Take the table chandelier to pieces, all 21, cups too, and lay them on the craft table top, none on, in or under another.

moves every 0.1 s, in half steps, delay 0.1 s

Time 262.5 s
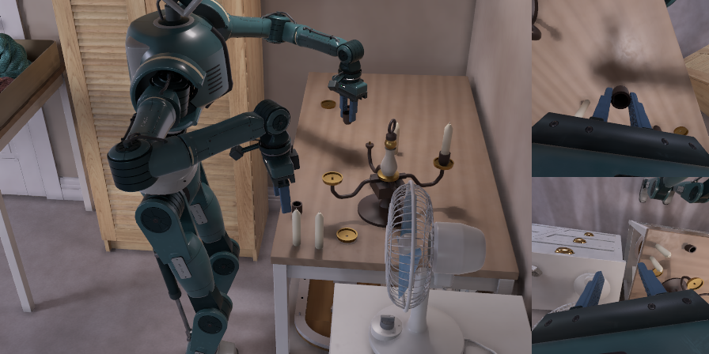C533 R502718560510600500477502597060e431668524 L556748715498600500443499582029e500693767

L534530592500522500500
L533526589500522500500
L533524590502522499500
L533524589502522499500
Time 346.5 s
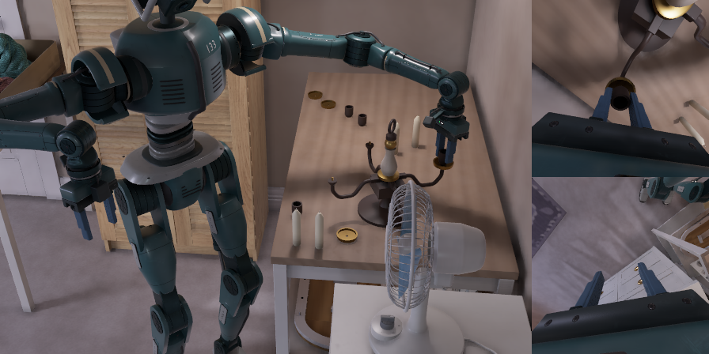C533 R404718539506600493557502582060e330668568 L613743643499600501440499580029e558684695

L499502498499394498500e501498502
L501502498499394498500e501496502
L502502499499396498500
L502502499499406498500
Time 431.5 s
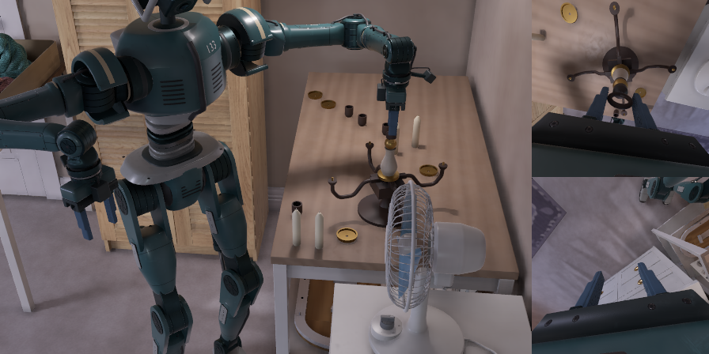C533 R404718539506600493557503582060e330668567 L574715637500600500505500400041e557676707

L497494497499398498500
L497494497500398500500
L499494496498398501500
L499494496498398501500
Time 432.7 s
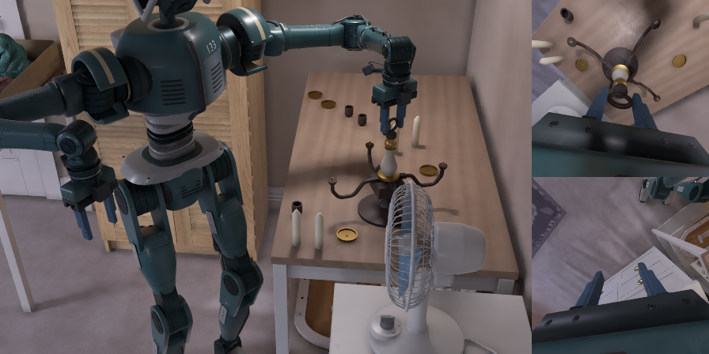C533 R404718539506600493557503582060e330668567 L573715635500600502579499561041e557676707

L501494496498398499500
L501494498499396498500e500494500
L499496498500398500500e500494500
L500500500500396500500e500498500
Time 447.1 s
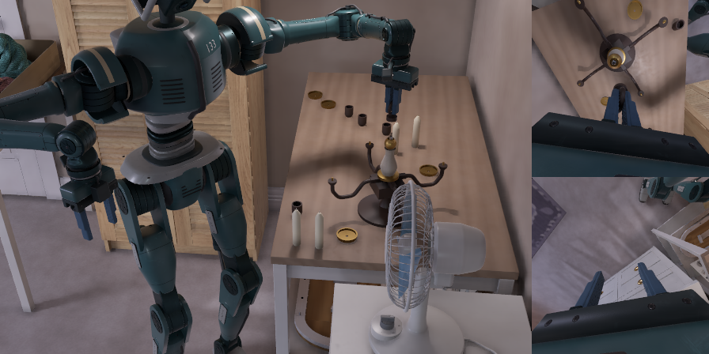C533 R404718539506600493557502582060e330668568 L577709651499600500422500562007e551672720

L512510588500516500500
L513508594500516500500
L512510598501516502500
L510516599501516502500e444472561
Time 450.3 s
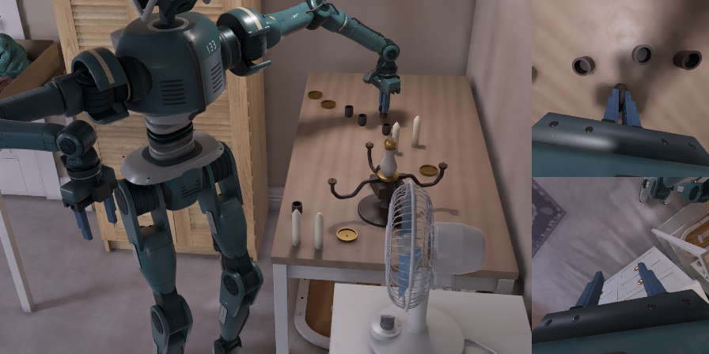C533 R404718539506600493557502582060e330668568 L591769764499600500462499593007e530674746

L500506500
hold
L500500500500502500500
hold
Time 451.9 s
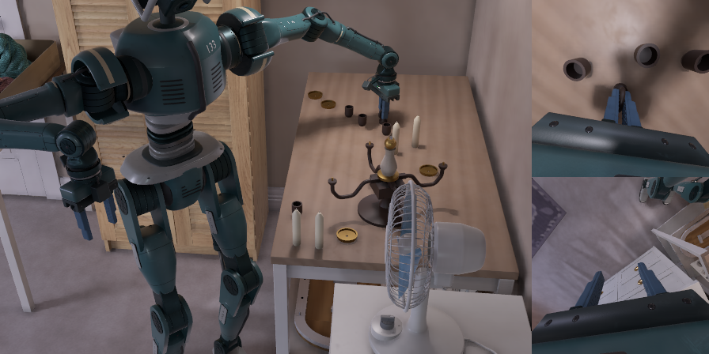C533 R404718539506600493557502582060e330668568 L591774764499600500463500593007e527683747

L500504500e498510499
Le498510501
hold
hold
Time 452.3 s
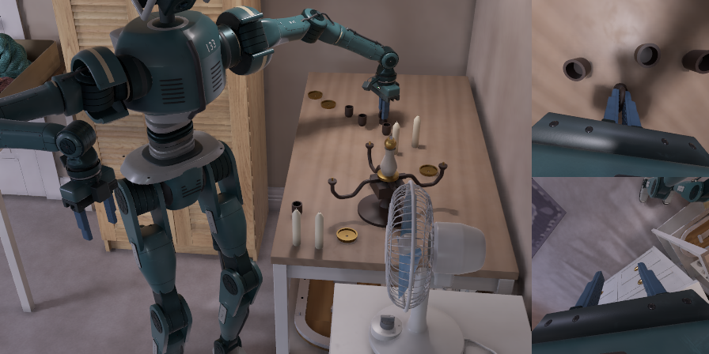C533 R404718539506600493557502582060e330668568 L591775764500600500463500593007e527684747

hold
L500502500500500500540
L500502500500500500540
L500502500500500500540
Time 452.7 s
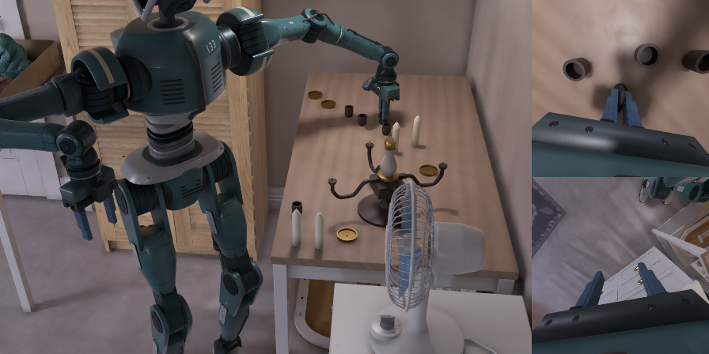C533 R404718539506600493557502582060e330668568 L591775764499600500463500593014e527684747

L500500500500500500533
hold
hold
hold
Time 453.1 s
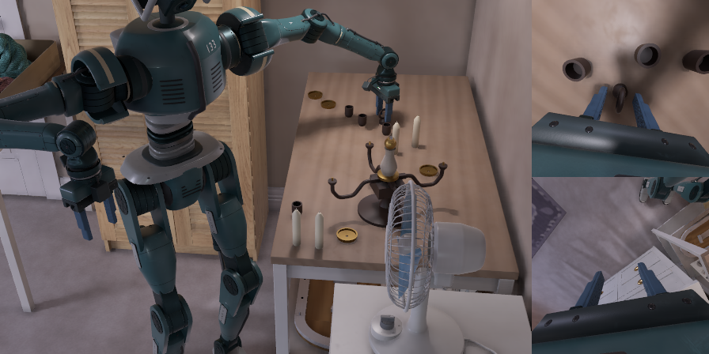C533 R404718539506600493557502582060e330668568 L591775764499600500463500593052e527684747

hold
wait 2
L499492498
L498482499
L498470499
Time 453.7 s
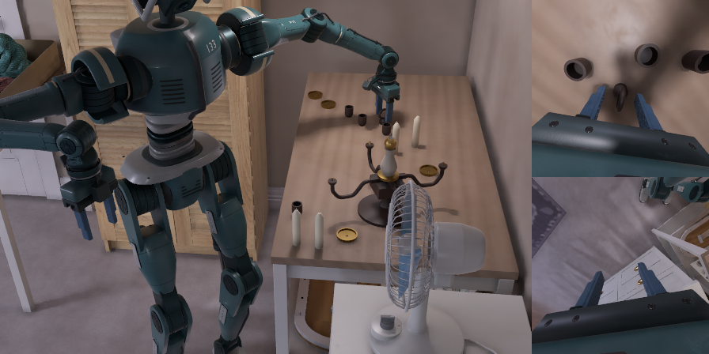C533 R404718539506600493557502582060e330668568 L591773764499600500463500593052e526683747

L498460499
L500452500
L501444502
L502434501
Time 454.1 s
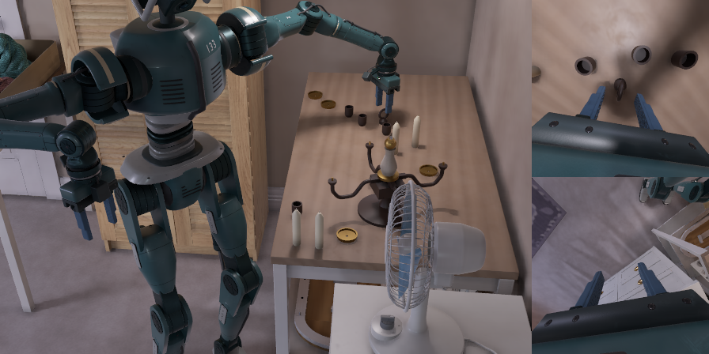C533 R404718539506600493557502582060e330668568 L591763763500600500463500593052e523678750

L502424499
L500416494
L498416484500502500500
L493432460501508502500
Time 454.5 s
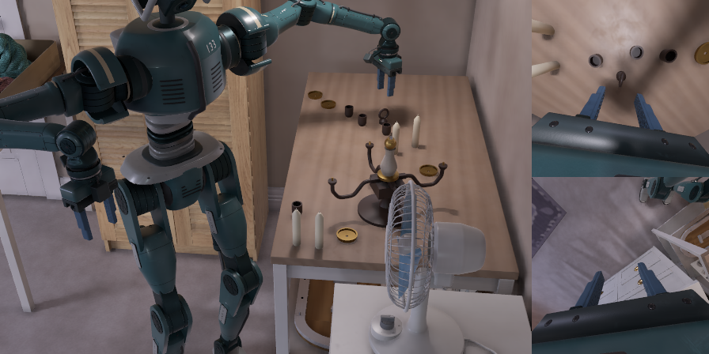C533 R404718539506600493557503582060e330668568 L591746762500600500463500593052e518671754

L490448434501516502500
L491462415500520500500
L489468408500522500500
L489470408498522501500
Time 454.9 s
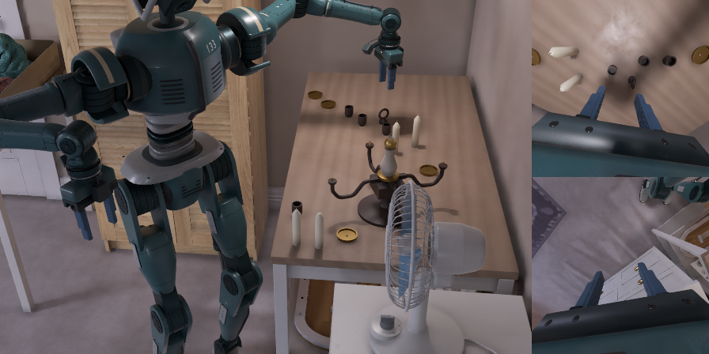C533 R404718539506600493557503582060e330668567 L589736746500600501476499597052e515667755

L489470406498524501500e502500499
L488470404498524501500
L487470400500522500500
L488470402501522502500
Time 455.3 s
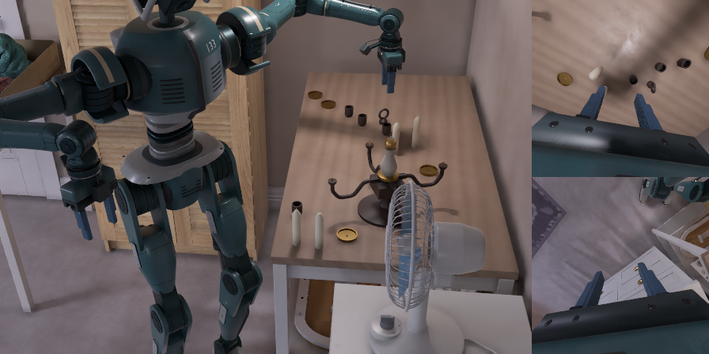C533 R404718539506600493557503582060e330667568 L586730725500600501493499600052e516666754

L488468402499522502500
L489470406498522501500
L486470404498524501500
L486470404500524500500e539510477
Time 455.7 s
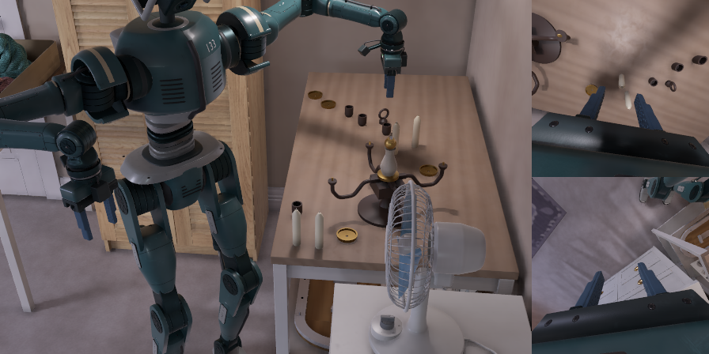C533 R404718539506600493557503582060e330668568 L583723705500600501510499599052e523666751

L486468404500522500500
L488468402500522500500
L488472402501522502500
L487476400499520502500
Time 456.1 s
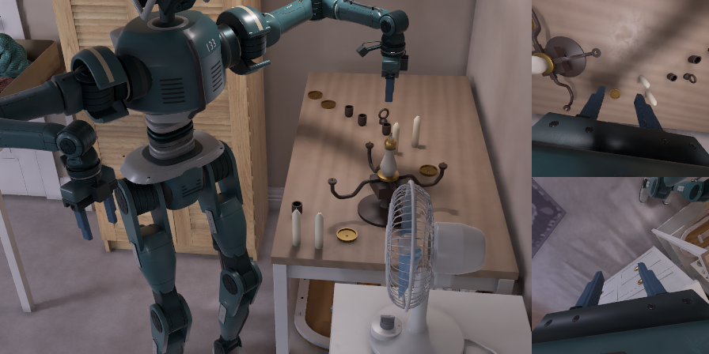C533 R404718539506600493557503582060e330667568 L580717687500600501524499597052e530667746

L490484401498516501500
L488492402500514500500
L488500402500512500500
L488502404500512500500
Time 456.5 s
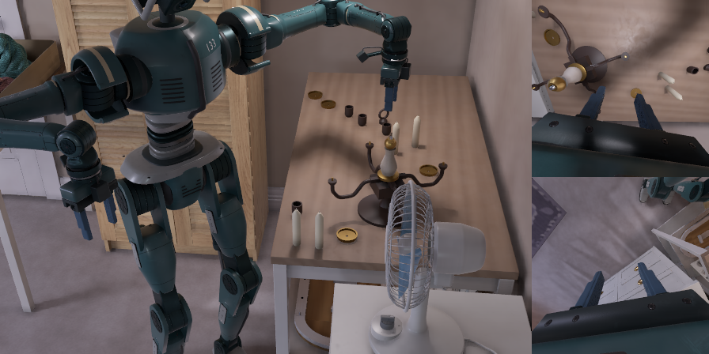C533 R404718539506600493557503582060e330667568 L577714663499600501537499593052e545668730

L488500410498510501500
L487500414498510501500
L489502420500510500500
L491506430499508498500
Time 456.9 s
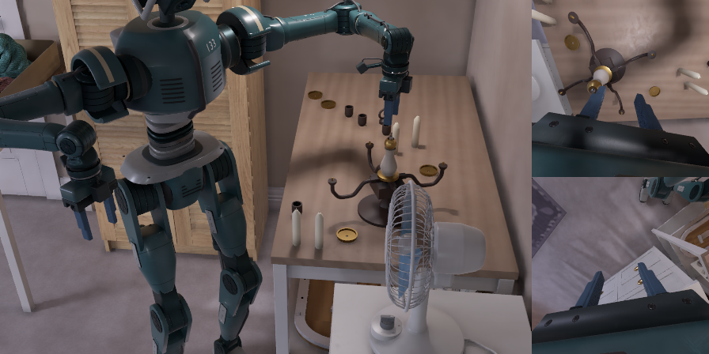C533 R404718539506600493557503582060e330667568 L575714646499600501543499590052e552669720

L492510442499506498500
L493520460498504501500
L496532476
L499538490500502500500
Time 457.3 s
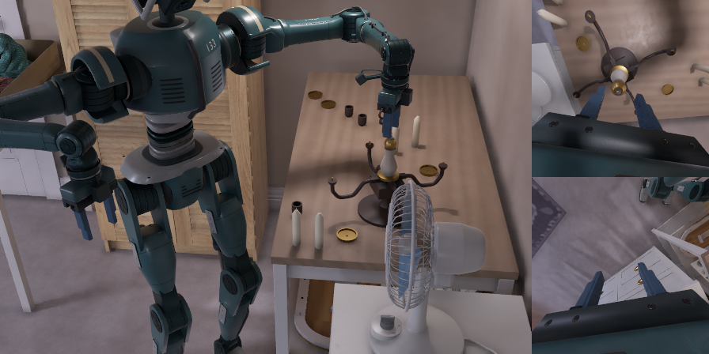C533 R404718539506600493557502582060e330667568 L573718635499600501547500588052e556671709

L501538498
L502532499
L501526502
L501520502
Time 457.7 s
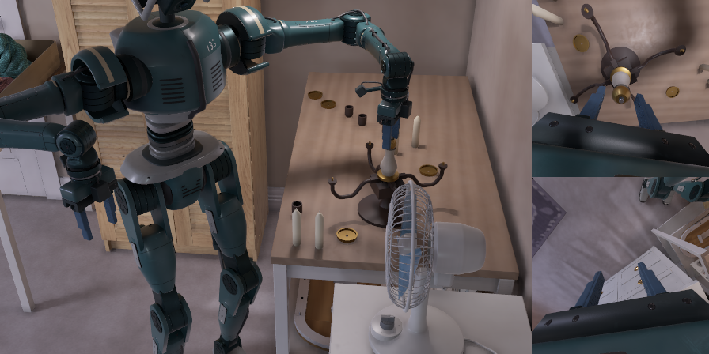C533 R404718539506600493557502582060e330667568 L573725634500600501547499588052e556673708

L502514501
L502508499
L500502500
hold
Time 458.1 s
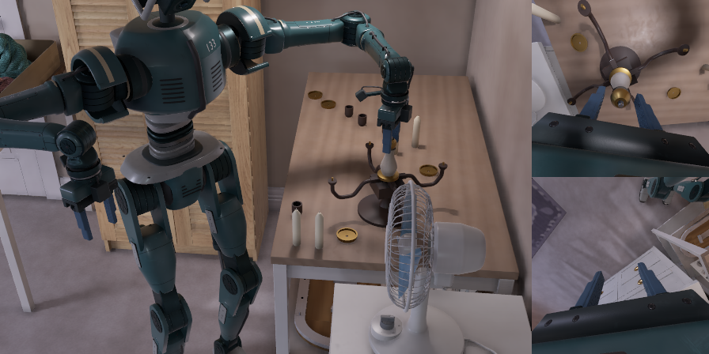C533 R404718539506600493557502582060e330667568 L574728635500600501547499588052e556673708

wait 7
L500500500500500500497
hold
L500500500500500500497
L500500500500500500497
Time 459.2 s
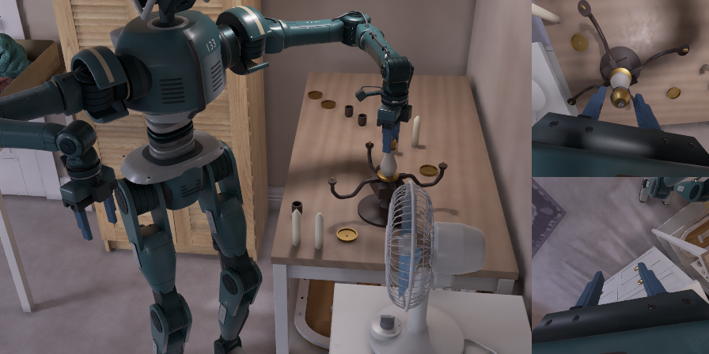C533 R404718539506600493557502582060e330667568 L574728635500600501547499588048e556673708

hold
L500500500500500500497
hold
L500500500500500500497
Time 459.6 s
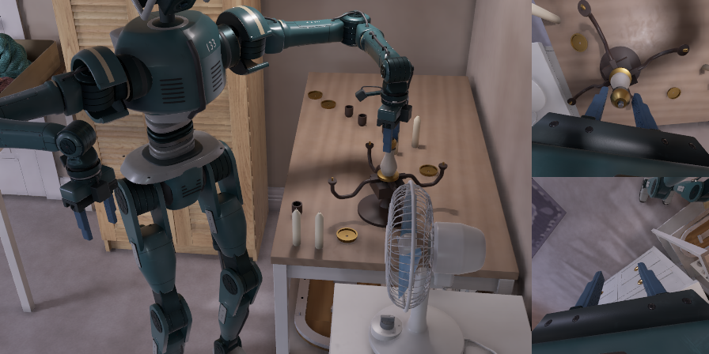C533 R404718539506600493557502582060e330667568 L574728635500600501547499588043e556673708

hold
L500500500500500500497
hold
L500500500500500500497
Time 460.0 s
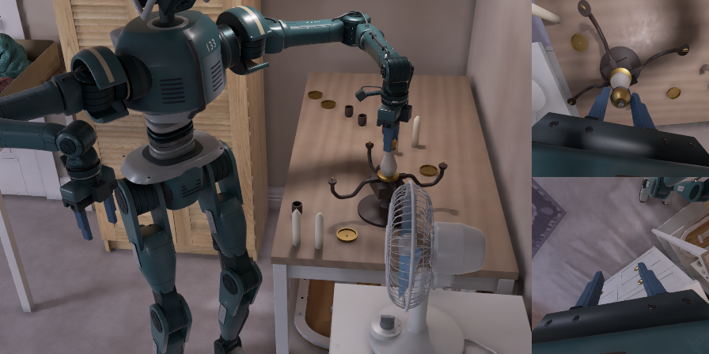C533 R404718539506600493557502582060e330667568 L574728635500600501547499588037e556673708

hold
L500500500500500500497
hold
L500500500500500500497
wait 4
L500494500
L500486500
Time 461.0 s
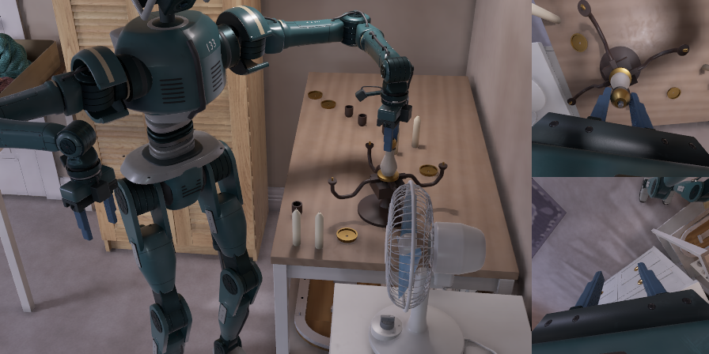C533 R404718539506600493557502582060e330667568 L574728635500600501547499588032e556673708

L500476500
L500470500
L500468500
L500468500
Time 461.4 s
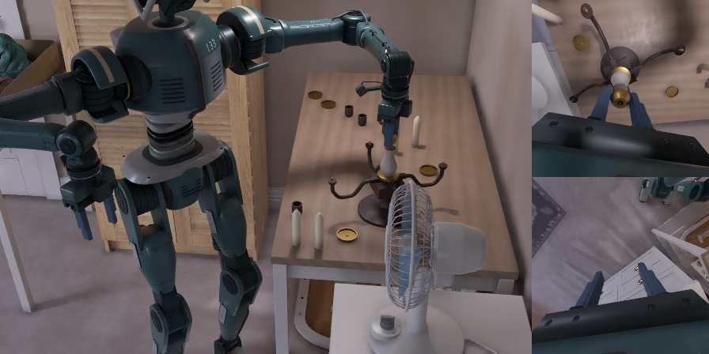C533 R404718539506600493557502582060e330667568 L574723635500600501547499588032e556672708

L499470498
L500474500
L500480500
L500486500
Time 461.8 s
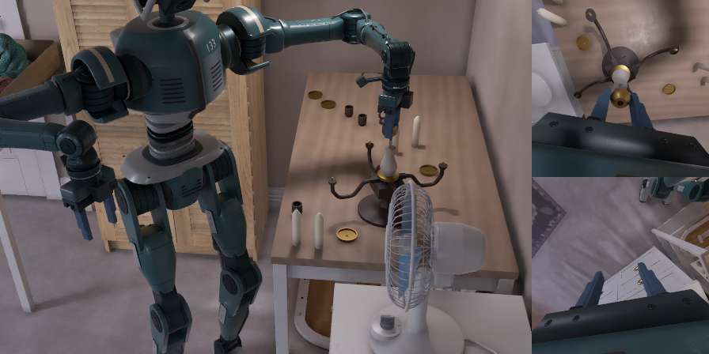C533 R404718539506600493557502582060e330667568 L574717635500600501547499588032e556671708

L500492500
hold
hold
L500500500
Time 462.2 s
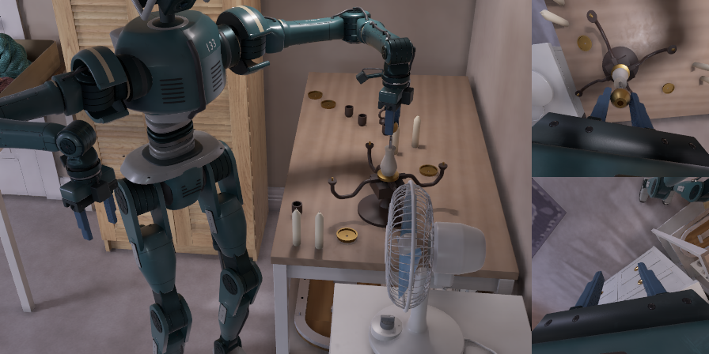C533 R404718539506600493557502582060e330667568 L574715635500600501547499588032e556671708

L501500502
L499500511
L498502521
L495504536
L496506547
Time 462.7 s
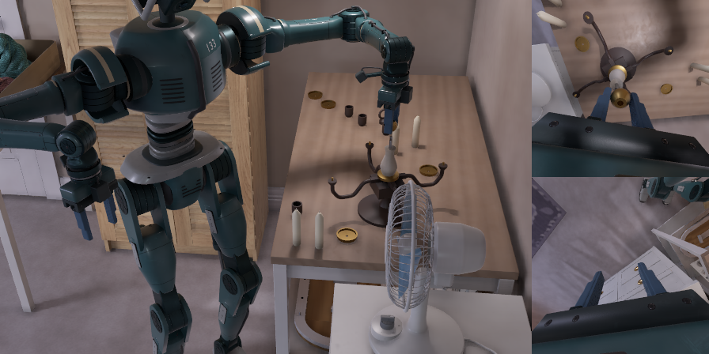C533 R404718539506600493557502582060e330667568 L573716639500600501547499588032e555671712

L495508557
L493510566
L491510579
L491512588500498500500
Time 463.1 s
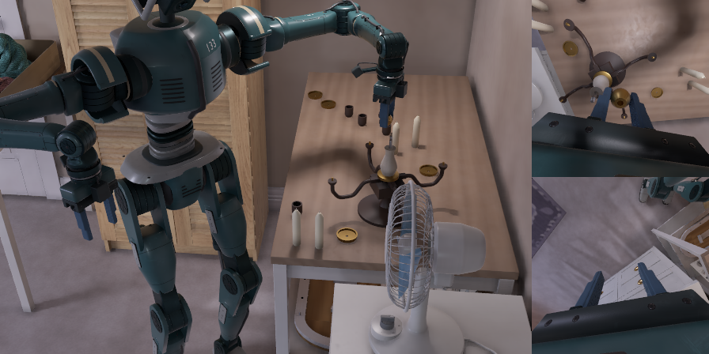C533 R404718539506600493557502582060e330667568 L572718653500600501547499588032e549669725

L493518595500494500500e444492577
L495526597500492500500e440496575
L497532594500488500500e437494567
L498536590500484500500e441488556
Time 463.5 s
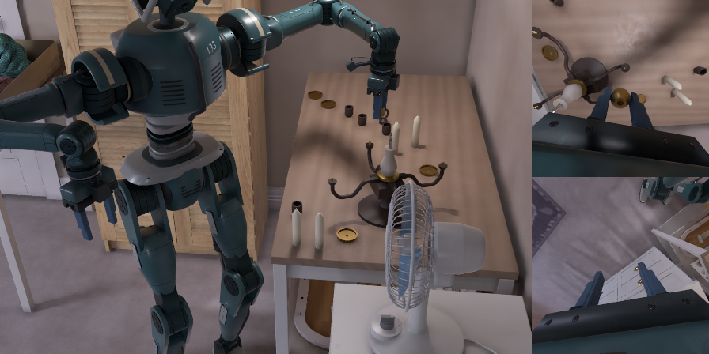C533 R404718539506600493557502582060e330668568 L571724673500600500542500591032e536668741

L498538592501484502500e441486549
L498538592500484500500e441488543
L498538592500484500500
L498536590500484500500
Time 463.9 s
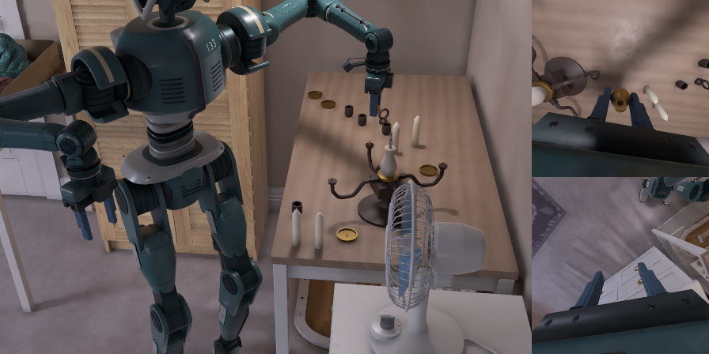C533 R404718539506600493557502582060e330667568 L571732693500600500531500595032e523665751

L498536590502482499500
L498536590502482499500
L499538587500484500500
L498542583500488500500e463502516
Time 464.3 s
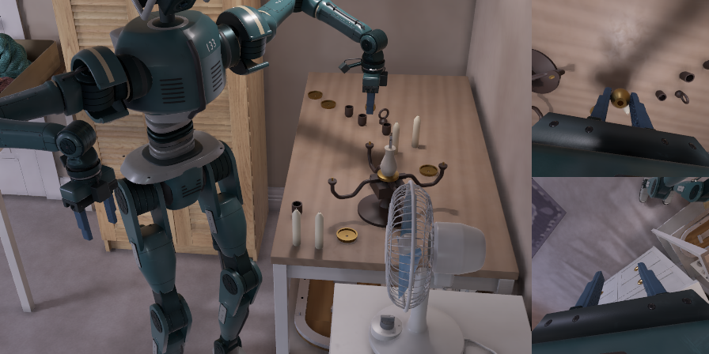C533 R404718539506600493557502582060e330667568 L570739710500600501520499598032e515663755

L502554574500492500500e478510510
L505568565500494500500e498512501
L508572554e508512498
L506568546502500499500e512516497
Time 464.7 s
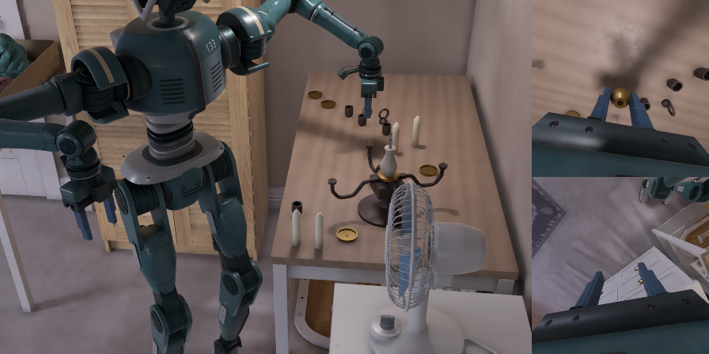C533 R404718539506600493557502582060e330668568 L571754726499600500514500599032e511665757

L506562538
L502560531
L503550518
L501546510
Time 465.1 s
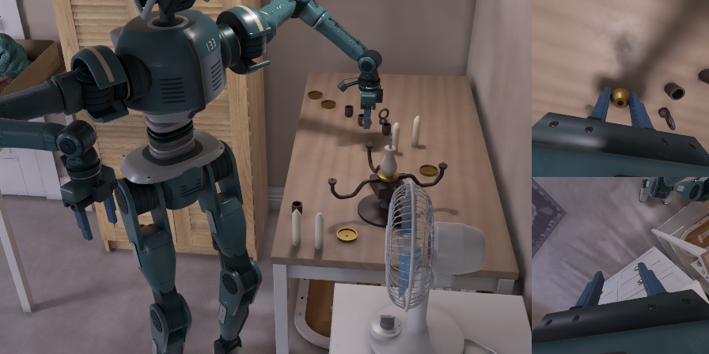C533 R404718539506600493557502582060e330667568 L572767733499600501514499599032e515668755

L501538502
L500530500
L500522500
L501514502
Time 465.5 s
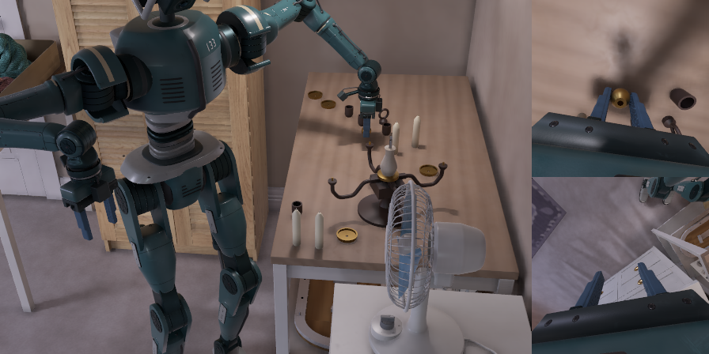C533 R404718539506600493557502582060e330667568 L572774733499600501514499599032e519670753

L500506500
hold
hold
hold
L500504500
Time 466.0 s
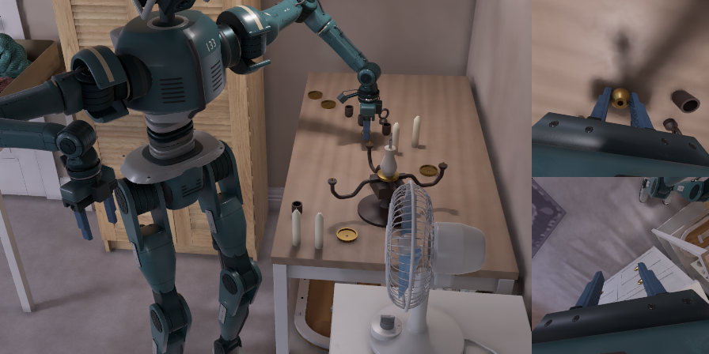C533 R404718539506600493557502582060e330667568 L572775733500600501514499599032e519670753

L500510500
L500514500
L498514501
L500512500e502510499
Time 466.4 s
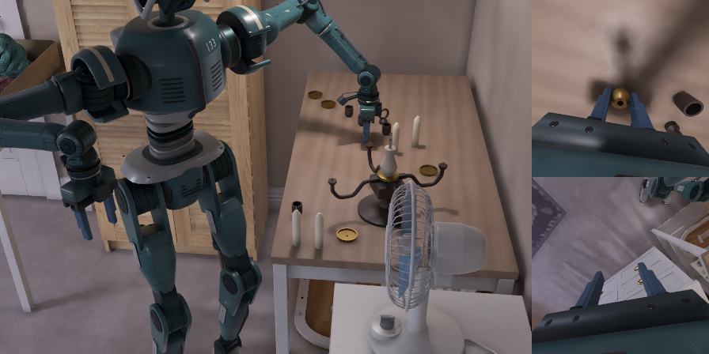C533 R404718539506600493557502582060e330667568 L572778733499600501514499599032e521671752

L500508500
hold
hold
hold
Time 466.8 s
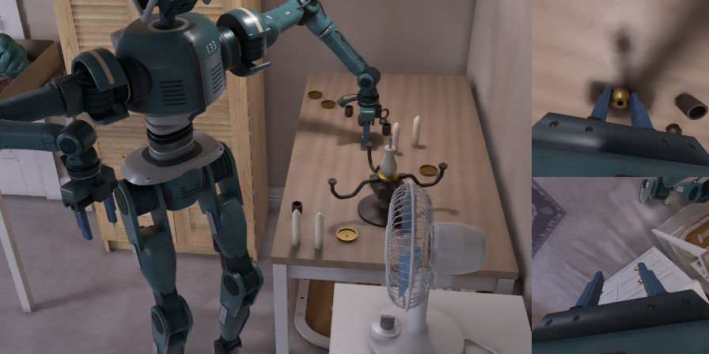C533 R404718539506600493557502582060e330669567 L572779733499600501514499599032e521672752

L500500500
hold
L500502500
L500504500
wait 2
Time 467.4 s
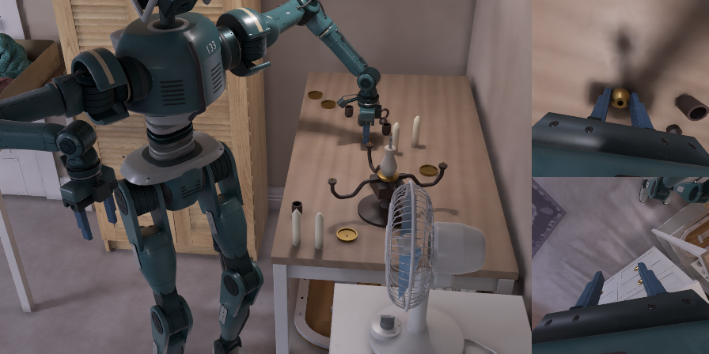C533 R404718539506600493557502582060e330668567 L572779733500600501514499599032e521672752

L500502500
L500504500
hold
hold
L500506500500500500536
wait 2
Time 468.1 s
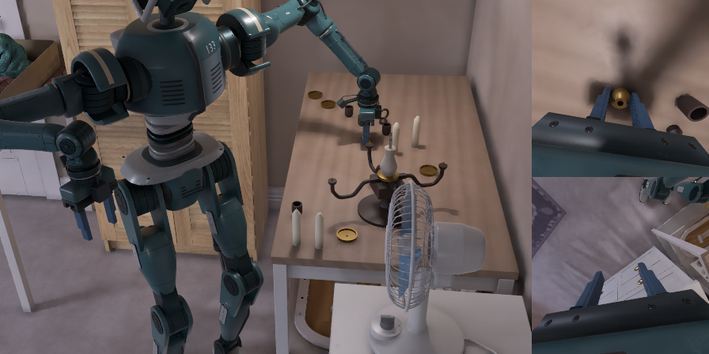C533 R404718539506600493557502582060e330668567 L572780733500600501514499599038e521672752

hold
L499500498
hold
hold
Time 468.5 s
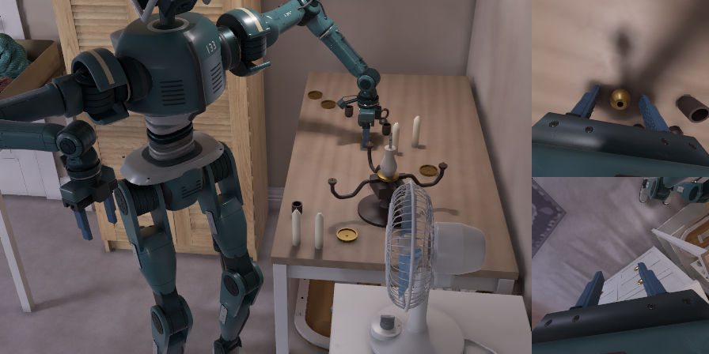C533 R404718539506600493557502582060e330668567 L572780733500600501514499599068e522672752

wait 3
L500490500
L500478500
L498466501
L500454500
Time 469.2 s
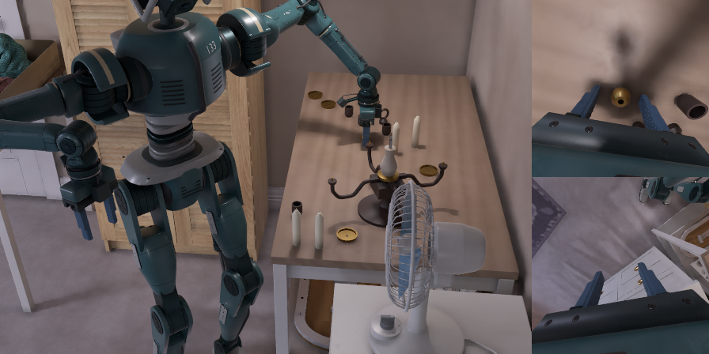C533 R404718539506600493557502582060e330668567 L572778733500600501514499599068e520671752

L500442500
L500432500
L500418500e461480517
L500414494
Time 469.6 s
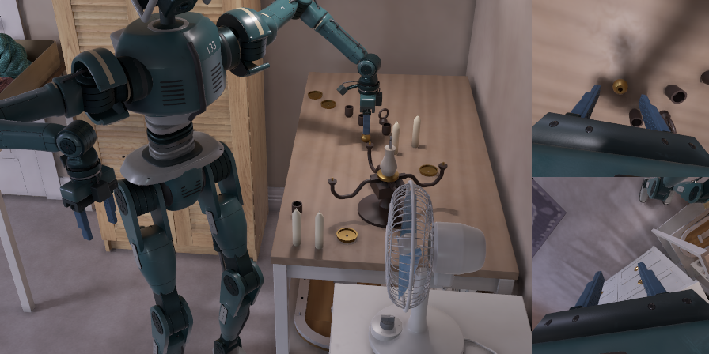C533 R404718539506600493557503582060e330668567 L572766733500600501514499599068e514667755

L496422476498504494500
L487434454497508490500
L483450430496512485500
L481462414495514483500e477496506
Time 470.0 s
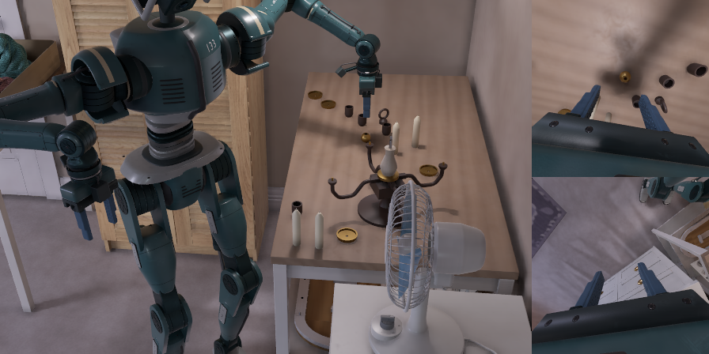C533 R404718539506600493557503582060e330667568 L570748727505600500518499598068e505662758

L481466408493516481500e483502505
L481466408492516479500e486502504
L479466408494516479500e496502501
L479468406495516481500e504506501
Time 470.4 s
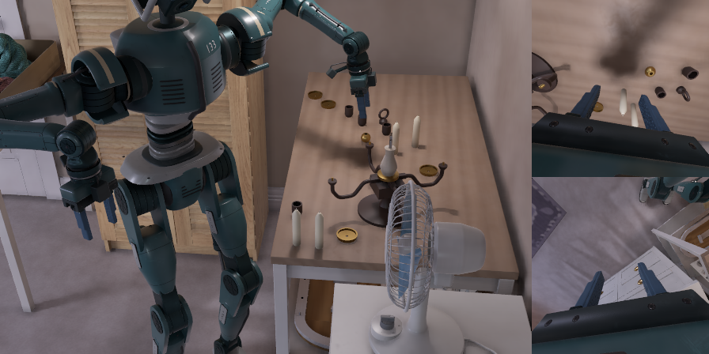C533 R404718539506600493557503582060e330668568 L566740707520598494529500596068e502662759

L482472403492516479500e515508496
L484478405492516479500e527514493
L494484402490514478500e541520489
L506492399487514477500e557522480
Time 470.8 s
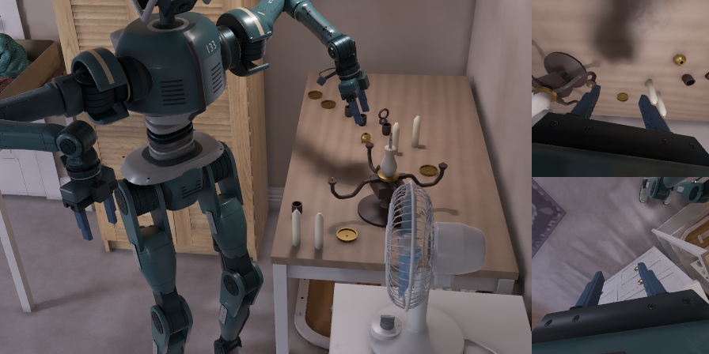C533 R404718539506600493557502582060e330668567 L562735690532594488539499592068e506664758

L509500398487514477500e569524473
L507500398487514477500e573522465
L507498405485512477500e570518462
L509496412488512478500
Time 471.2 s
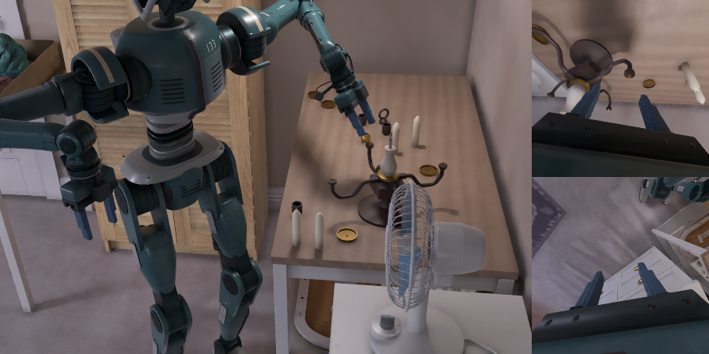C533 R404718539506600493557503582060e330668568 L564734668546586476548499588068e520668753

L509494419488510480500
L506496430489508484500
L504498439492508486500
L505502449495506489500
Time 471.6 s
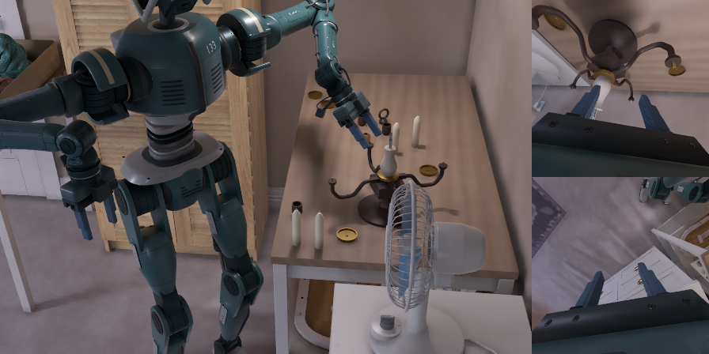C533 R404718539506600493557502582060e330668567 L565733651555576465554499584068e534671743

L505506459496504493500
L508506469
L506506478499502498500
L505504486
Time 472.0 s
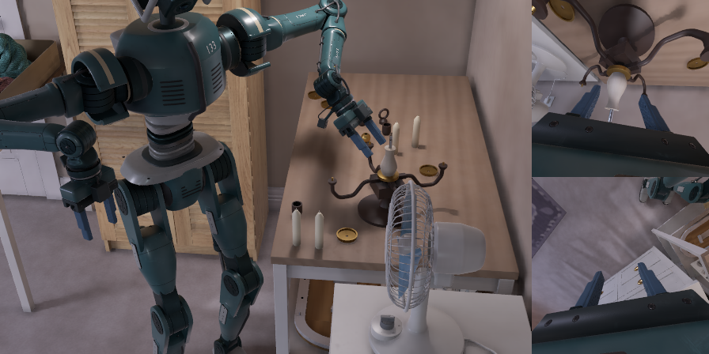C533 R404718539506600493557502582060e330668567 L567734641558572461556499583068e542672734

L502502493
hold
hold
hold
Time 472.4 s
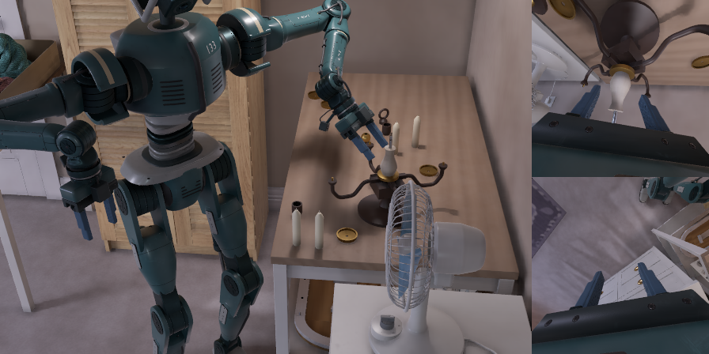C533 R404718539506600493557502582060e330668567 L567734639558571461557498582068e543672733

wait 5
L507510496
L514520490
L521528484
L524530481
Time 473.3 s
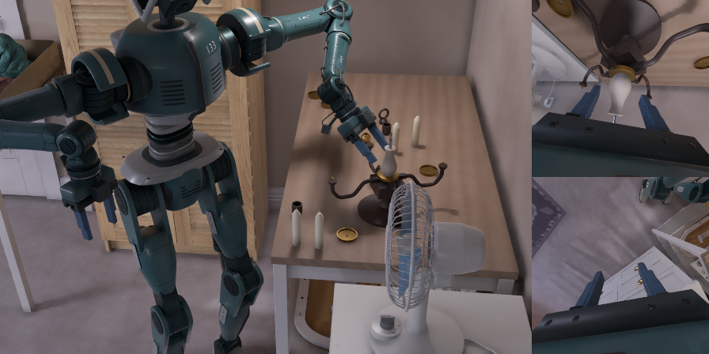C533 R404718539506600493557502582060e330668567 L570738637558571461557498582068e546673730

L525530479
L524530481e520498468
L517526487
L512518492
